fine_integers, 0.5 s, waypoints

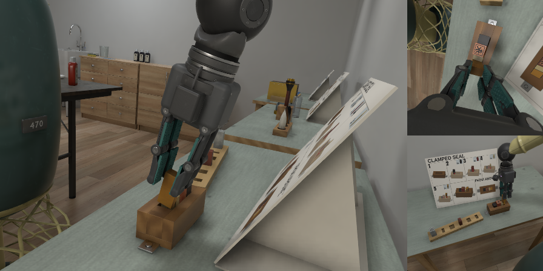R 552 -98 108, -24 1 -97, 97 -6 -25, 24. Camera 697 -461 274, -27 92 -26, 94 31 11
55225,-9846,10850,-21514,-20221,2552,2388

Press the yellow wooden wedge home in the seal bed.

55380,-9731,10384,-21921,-20636,1722,1507
